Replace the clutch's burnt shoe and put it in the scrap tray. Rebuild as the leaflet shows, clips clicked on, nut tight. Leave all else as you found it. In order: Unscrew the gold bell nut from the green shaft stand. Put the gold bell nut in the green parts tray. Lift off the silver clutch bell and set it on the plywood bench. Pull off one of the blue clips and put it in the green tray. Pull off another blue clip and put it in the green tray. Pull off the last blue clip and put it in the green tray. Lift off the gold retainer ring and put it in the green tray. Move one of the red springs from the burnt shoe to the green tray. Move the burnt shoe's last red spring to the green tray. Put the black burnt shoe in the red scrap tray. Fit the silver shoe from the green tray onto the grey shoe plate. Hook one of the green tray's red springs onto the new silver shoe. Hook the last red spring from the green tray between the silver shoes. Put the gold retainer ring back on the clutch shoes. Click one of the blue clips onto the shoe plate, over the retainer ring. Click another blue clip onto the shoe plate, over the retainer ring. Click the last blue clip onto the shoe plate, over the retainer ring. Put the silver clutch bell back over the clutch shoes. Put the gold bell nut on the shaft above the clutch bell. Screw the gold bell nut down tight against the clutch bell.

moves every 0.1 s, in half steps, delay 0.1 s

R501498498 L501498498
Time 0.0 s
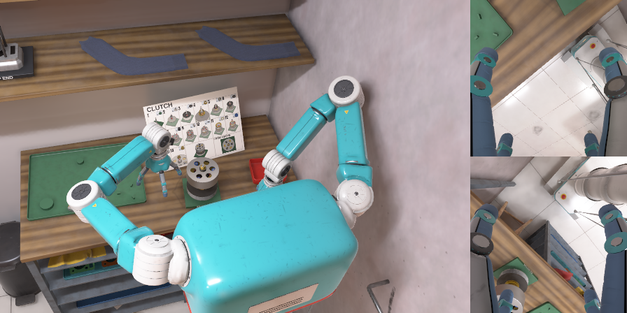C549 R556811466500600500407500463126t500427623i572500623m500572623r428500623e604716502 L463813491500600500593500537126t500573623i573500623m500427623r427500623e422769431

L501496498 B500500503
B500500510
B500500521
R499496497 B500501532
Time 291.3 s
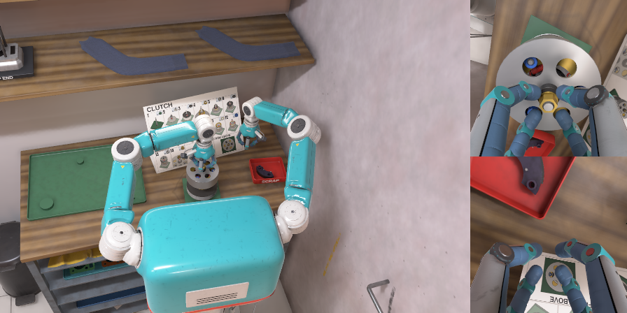C549 R547859578500600500401500513024t500481623i519500623m500519623r481500623e587779523 L500842532500600500401500516027t500520623i520500623m500480623r480500623e436795498

Lt500495500m500505500
Lt500495500i496500500m500506500r504500500
Lt500495500i496500500m500506500r504500500
Li496500500m500506500r504500500
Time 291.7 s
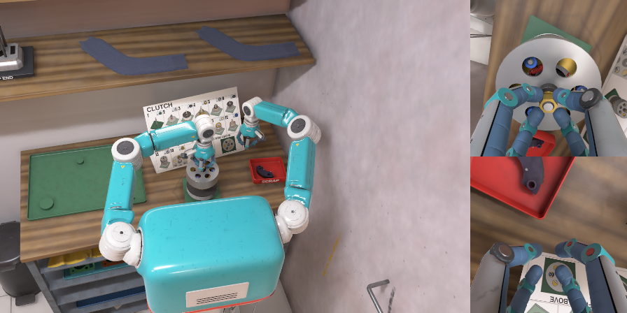C549 R547859578500600500401500514024t500481623i519500623m500519623r481500623e587779523 L500842532500600500401500516017t500515623i516500623m500485623r483500623e436795498

Lt500500499i495500500m500501499r505500500
Lt500495498i496500498m500507497r504500498
L501498498500508500500t500489494i487500493m500516491r512500493
L501498498500550500500t500483491i479500487m500524486r520500487
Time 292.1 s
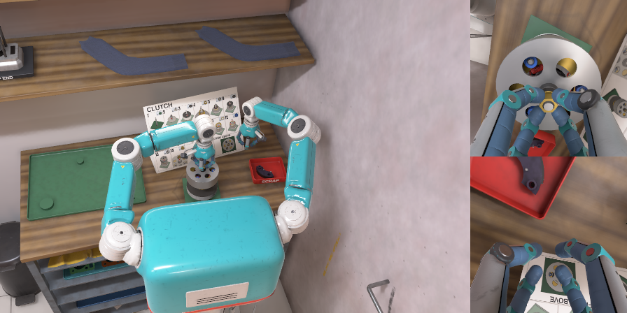C549 R547859578500600500401500514024t500481623i519500623m500519623r481500623e587779523 L500842532500600500401500517014t500514624i514500624m500486624r486500623e436795498

L501498498500594500500t500481489i477500485m500526483r523500485
L501496498500614500500r522500486
L501496498500618500500
L501496498500620500500t500483490
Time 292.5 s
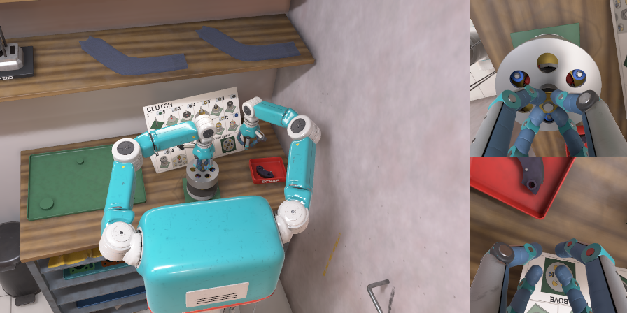C549 R547859578500600500401500514024t500481623i519500623m500519623r481500623e587779523 L500843532500600500434500575012t500512623i513500623m500487623r487500622e437795498

L499496497500620500500
L499496497500620500500
L501496498500618500500
L501496498501620498500
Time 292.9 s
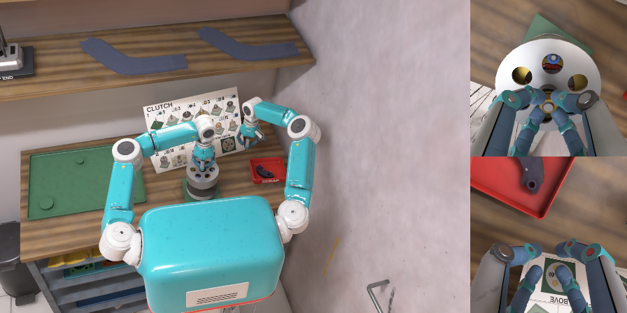C549 R547859578500600500401500513024t500481623i519500623m500519623r481500623e587779523 L500843532500600500517500598012t500512623i513500622m500487623r487500622e437796498

Re500500500 L501496498501620498500e497510501
L501496498500618500500
L501496498500618500500
L501496498500620500500
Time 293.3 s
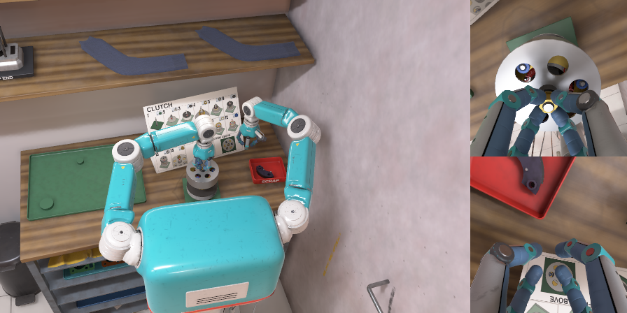C549 R547859578500600500401500514024t500481623i519500623m500519623r481500623e587779523 L500843532500600500587500549012t500512623i513500622m500487623r487500622e437797498

L501496498500620500500
L501496498500620500500
L501496498500620500500
L501496498500620500500
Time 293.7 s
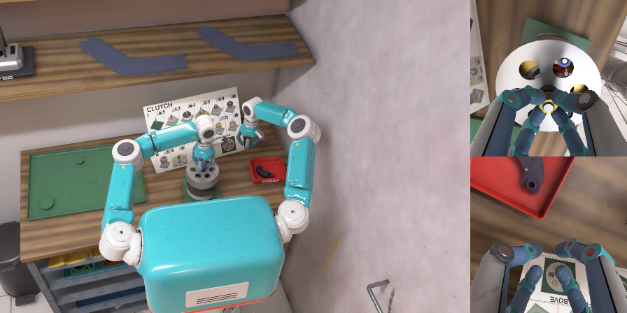C549 R547859578500600500401500514024t500481623i519500623m500519623r481500623e587779523 L500843532500600500593500463012t500512623i513500622m500487623r487500622e437797498

L501496498498620499500
L501496498498618499500
L501496498500618500500
L501496498500620500500
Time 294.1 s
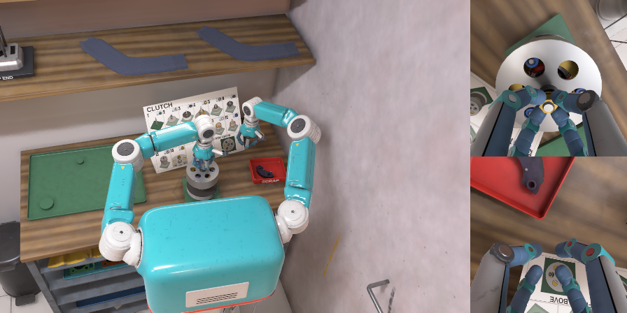C549 R547859578500600500401500513024t500481623i519500623m500519623r481500623e587779523 L500843532500600500529500404012t500512623i513500622m500487623r487500622e437797498

L501496498500618500500
L501496498500620500500
L501496498500610500500
L501496498500570500500
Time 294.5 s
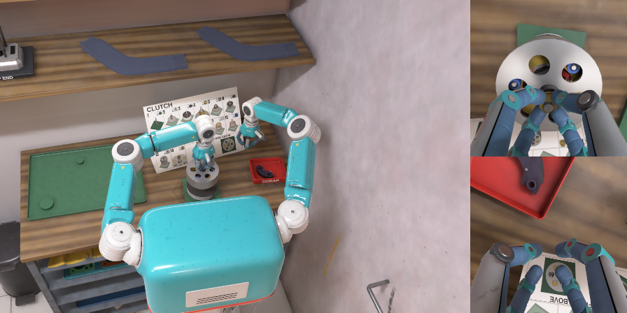C549 R547859578500600500401500513024t500481623i519500623m500519623r481500623e587779523 L500843532500600500445500417012t500512623i513500622m500487623r487500622e437797498

L501496498500526500500
hold
hold
L501496498500496500500t500487493i483500490m500520489r516500491
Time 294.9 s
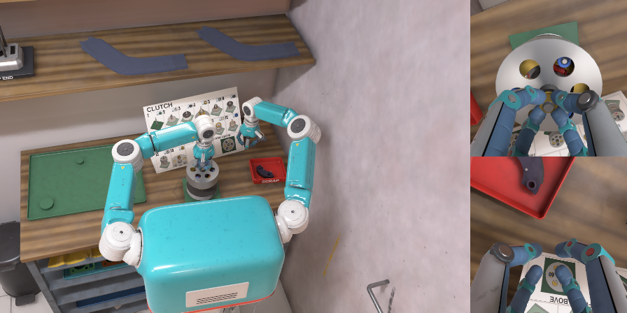C549 R547859578500600500401500513024t500481623i519500623m500519623r481500623e587779523 L500843532500600500429500430012t500512623i513500622m500488623r487500622e437797498

L501496498500492500500t500495498i494500497m500507497r506500497
L501496498500484500500t500501500i501500500m500499500r499500500
L501496498500472500500t500502500i502500500m500498500r498500500
L501498498500450500500t500503500i503500500m500497500r497500500
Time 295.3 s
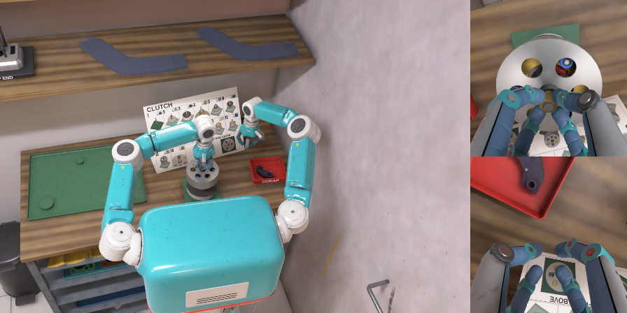C549 R547859578500600500401500514024t500481623i519500623m500519623r481500623e587779523 L500843532500600500435500424015t500514624i515500623m500486624r486500623e437797498

L501498498500428500500t500504499i504500499m500496499r496500499e500506500
L499498497500406500500t500505499i505500500m500493499r494500500
L499498497502392501500m500495499r496500500
L499498497502386501500i502500501m500497500r498500501
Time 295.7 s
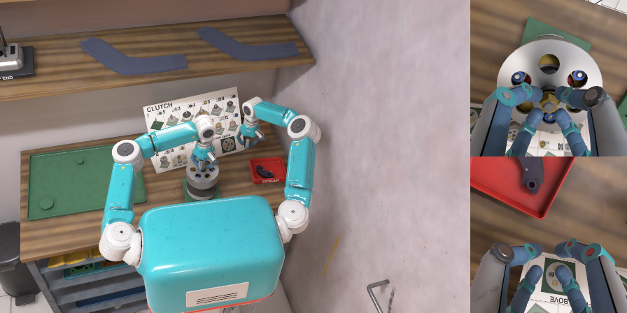C549 R547859578500600500401500514024t500481623i519500623m500519623r481500623e587779523 L500843532500600500489500401025t500519623i519500622m500481623r481500622e437798498

L501496498500384500500
L501496498500382500500
L501498498500384500500
L499498497500384500500e502504501
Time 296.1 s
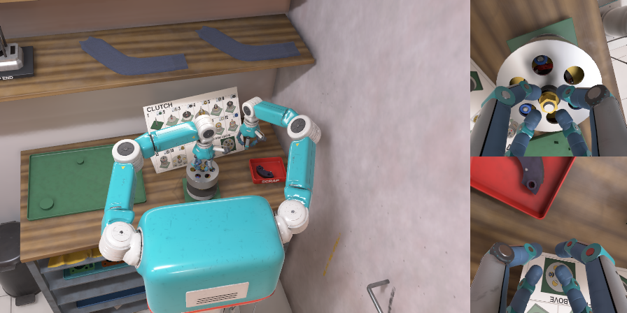C549 R547859578500600500401500514024t500481623i519500623m500519623r481500623e587779523 L500843532500600500569500427028t500521623i520500623m500479623r480500623e437797498

L499496497500382500500
L501496498502382501500
L501498498502384501500
L501498498500384500500
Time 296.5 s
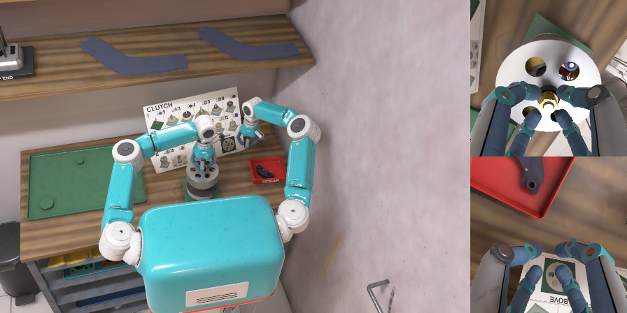C549 R547859578500600500401500513024t500481623i519500623m500519623r481500623e587779523 L500843532500600500600500506028t500521623i520500623m500479623r480500623e437797498

L499498497500384500500
L499496497502384501500
L501496498502384501500
L501498498500382500500
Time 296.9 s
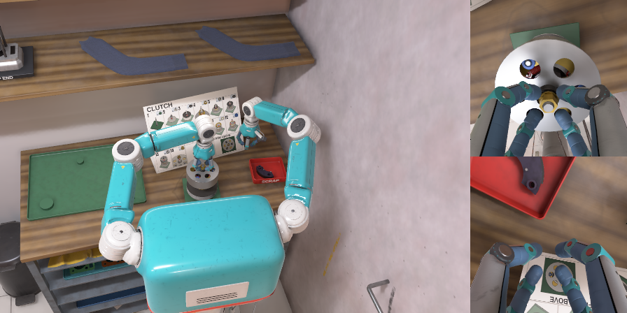C549 R547859578500600500401500513024t500481623i519500623m500519623r481500623e587779523 L500843532500600500560500580028t500521623i520500623m500479623r480500623e437796498

L499498497500382500500e502506501
L499496497502384501500
L501498498502384501500
L501498498500384500500
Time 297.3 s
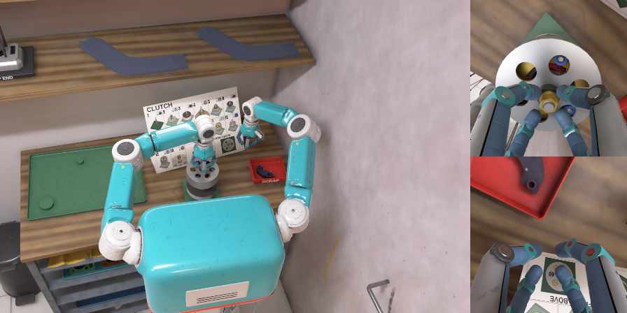C549 R547858578500600500401500513024t500481623i519500623m500519623r481500623e587778523 L500843532500600500477500597028t500521623i520500623m500479623r480500623e437797498

L501496498500384500500
L498496499500382500500
L499498497500390500500
L499498497500432500500
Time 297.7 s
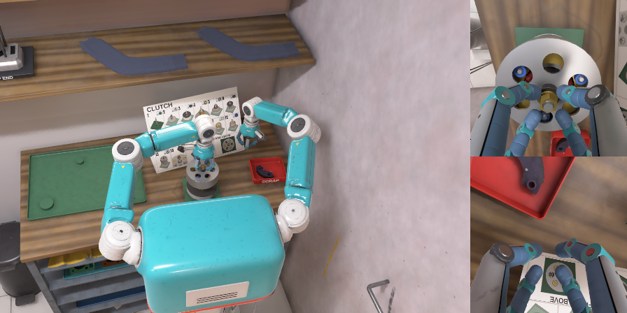C549 R547859578500600500401500513024t500481623i519500623m500519623r481500623e587778524 L500843532500600500411500546028t500521623i520500623m500479623r480500623e437796498

hold
L501496498502496501500
hold
hold
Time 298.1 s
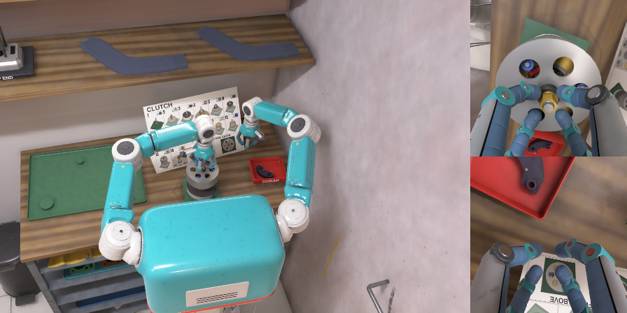C549 R547859578500600500401500513024t500481623i519500623m500519623r481500623e587778523 L500843532500600500403500526028t500521623i520500623m500479623r480500623e437796498

Lt500496500i496500500m500504500r504500500
Lt500495500i495500500m500505500r505500500
Li495500500m500505500r505500500
Lt500495500i495500500m500505500r505500500
Lt500495500i495500500m500505500r505500500
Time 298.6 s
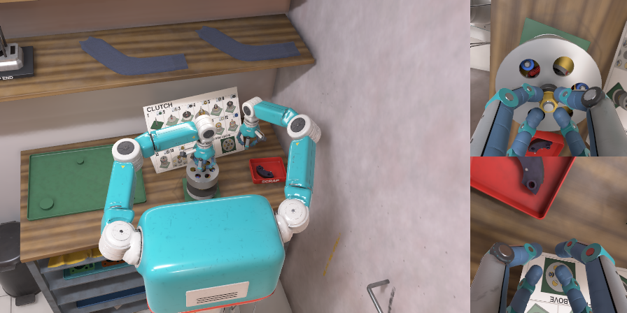C549 R547859578500600500401500513024t500481623i519500623m500519623r481500623e587778523 L500843532500600500404500526020t500517623i516500623m500483623r484500623e437796498

Lt500495500i499500500m500505500r501500500
Lt500501500
Lt500494496i489500494m500510494r511500494
L501498498500508500500t500487492i479500488m500518488r520500488
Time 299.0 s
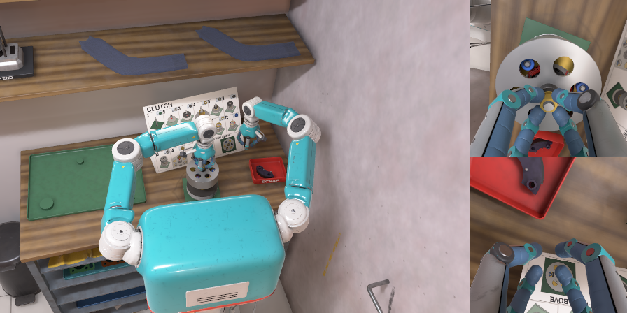C549 R547859578500600500401500514024t500481623i519500623m500519623r481500623e587778523 L500842532500600500404500526015t500515624i515500624m500486624r485500624e437796498

L499498497500548500500t500482490i474500484m500524484r526500484
L499498497500590500500m500522486
L501496498500610500500i476500485m500522486r524500485
L501496498498616499500
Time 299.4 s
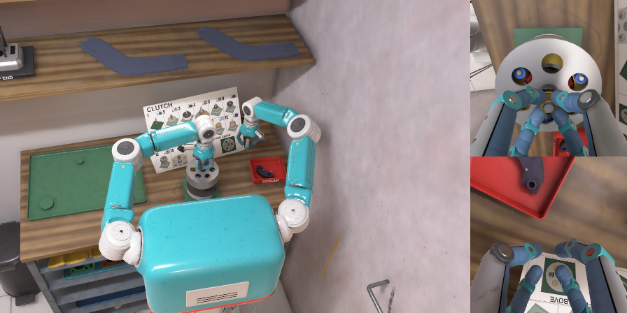C549 R547859578500600500401500513024t500481623i519500623m500519623r481500623e587778523 L500843532500600500425500566012t500513623i513500623m500488623r487500623e437796498

L501496498498616499500
L501496498500616500500
L501496498500616500500
L501496498500616500500
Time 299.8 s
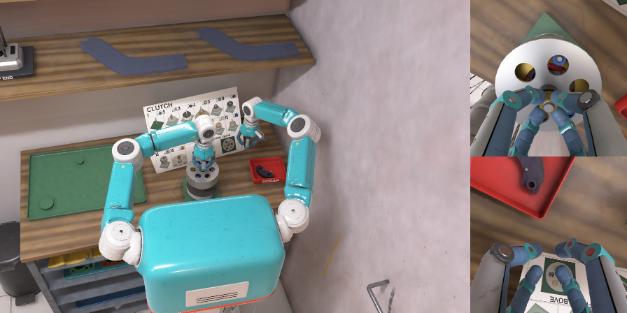C549 R547859578500600500401500513024t500481623i519500623m500519623r481500623e587778523 L500843532500600500501500600012t500513623i513500623m500488623r487500623e437796498

L501496498501614498500
L501496498501614498500
L501496498500616500500
L501496498500614500500
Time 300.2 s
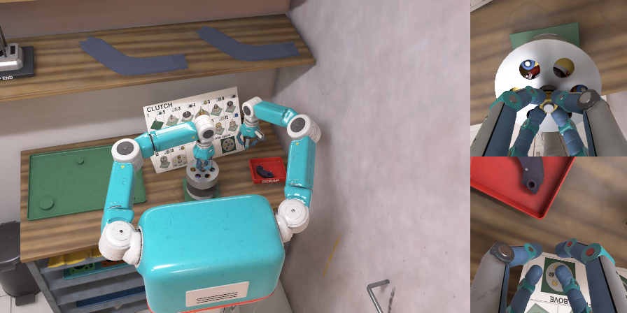C549 R547859578500600500401500513024t500481623i519500623m500519623r481500623e587778523 L500843532500600500577500564012t500513623i513500623m500488623r487500623e436796498

L501496498500614500500
L501496498500616500500
L501496498500616500500
L501496498500616500500
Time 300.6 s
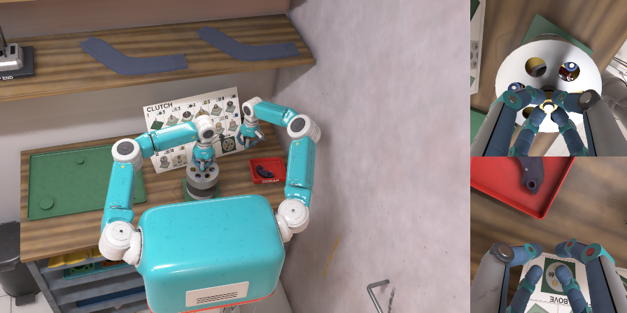C549 R547859578500600500401500513024t500481623i519500623m500519623r481500623e587778523 L500843532500600500599500484012t500513623i513500623m500488623r487500623e437796498

L501496498500616500500
L501496498500614500500
L501496498500616500500
L501496498500616500500
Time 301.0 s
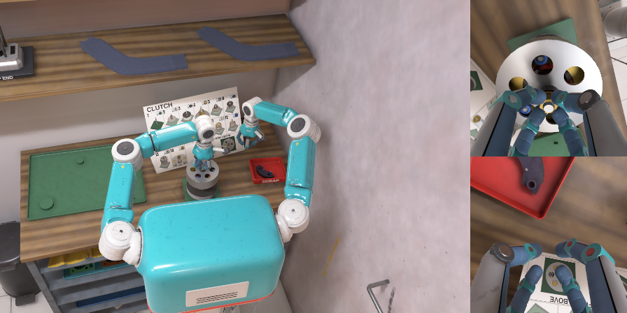C549 R547859578500600500401500513024t500481623i519500623m500519623r481500623e587778523 L500843532500600500552500415012t500513623i513500623m500488623r487500623e436796498

L501496498500614500500e500508500
L501496498500616500500
L501496498499614502500
L501496498500608500500
